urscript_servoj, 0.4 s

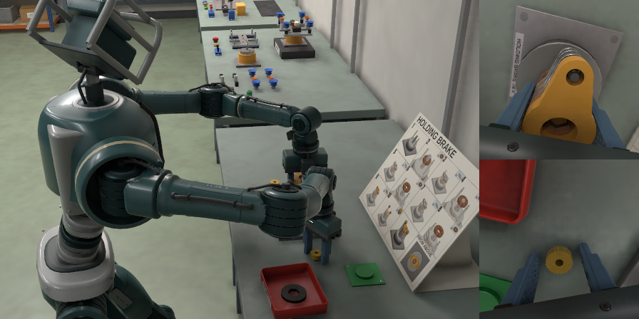R joints 89 35 -106 89 -91 73 -146, 498 -169 16, 0 0 -100, -35 94 0, 47. L joints 82 7 -82 65 79 -93 -45, 536 5 91, 0 0 -100, 98 -21 0, 58. Torso joints 399. Base. Camera -27 -1226 883, 27 85 -46, 95 -31 -1
servoj([1.5466, 0.6096, -1.8508, 1.5580, -1.5900, 1.2772, -2.5428]) # right
rq_move(145) # right
servoj([1.4346, 0.1209, -1.4245, 1.1423, 1.3872, -1.6307, -0.7798]) # left
rq_move(121) # left
set_torso([0.399])
set_base([0.000, 0.000, 0.0000])

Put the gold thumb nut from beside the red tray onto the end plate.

servoj([1.5463, 0.6118, -1.8512, 1.5596, -1.5916, 1.2761, -2.5424]) # right
servoj([1.4085, 0.1199, -1.4334, 1.1384, 1.3687, -1.6065, -0.7828]) # left
rq_move(144) # left
